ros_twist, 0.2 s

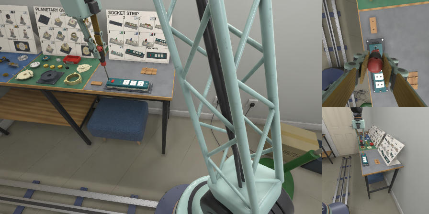R 770 257 217, 0 0 -100, 77 -64 0, 31. Base. Camera 53 186 590, 60 -20 -77, -32 -95 0

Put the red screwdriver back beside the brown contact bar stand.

twist: {linear: {x: 0.016, y: -0.103, z: 0.029}, angular: {x: 0.21, y: -0.13, z: 0.07}}
gripper: {position: 0.022}
cmd_vel: {linear: {x: 0.000, y: 0.000}, angular: {z: 0.00}}
